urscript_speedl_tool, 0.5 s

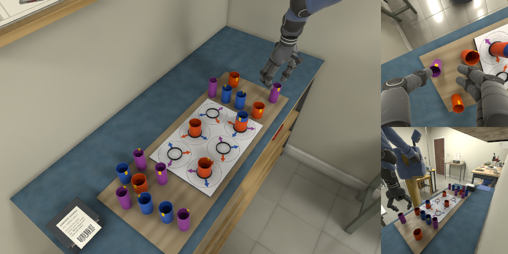R 353 741 892, -1 100 -1, -89 -1 -46, 55, tips 0 -40 176, 15 38 178, -15 38 178. Camera 887, 0 76 65, 100 0 0

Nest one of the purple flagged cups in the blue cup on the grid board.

speedl(in_tool([-0.018, -0.051, 0.022, 0.01, -0.01, 0.28]), a=5)
rq_move(162)
set_thumb([0.000, 0.000, 0.000])
set_index([0.000, 0.000, 0.000])
set_middle([0.000, 0.000, 0.000])
